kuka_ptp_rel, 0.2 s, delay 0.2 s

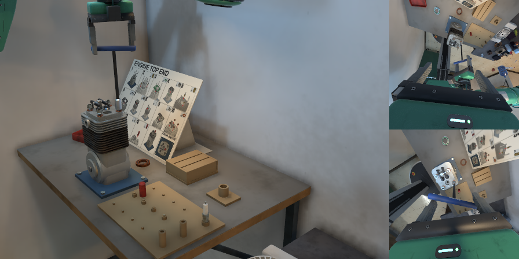R joints 80 42 -84 130 84 -94 -153, 417 -136 395, 0 0 -100, 87 -49 0, 90. L joints 112 -3 -119 50 -27 103 -135, 604 -61 558, -55 -7 -83, -1 -100 9, 110. Torso joints 820. Base. Camera -347 -987 610, 74 56 -38, 60 -80 -1

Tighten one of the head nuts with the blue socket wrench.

R: PTP_REL {A1 -0.07, A2 0.20, A3 0.06, A4 0.04, A5 0.00, A6 0.01, A7 0.80}
L: PTP_REL {A1 -0.01, A2 -0.06, A3 0.00, A4 -0.08, A5 0.00, A6 0.04, A7 0.00}
